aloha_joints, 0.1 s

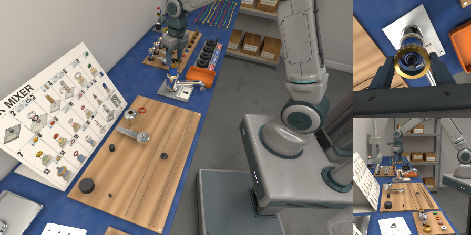R joints 39 28 2 95 -1 57 6, 475 -322 157, 0 0 -100, -68 -74 0, 53. Torso joints 530. Camera 499 431 641, -6 -66 -75, -100 -1 9
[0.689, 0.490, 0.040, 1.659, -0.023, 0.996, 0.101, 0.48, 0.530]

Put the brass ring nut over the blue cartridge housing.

[0.686, 0.498, 0.037, 1.659, -0.022, 0.988, 0.110, 0.41, 0.530]
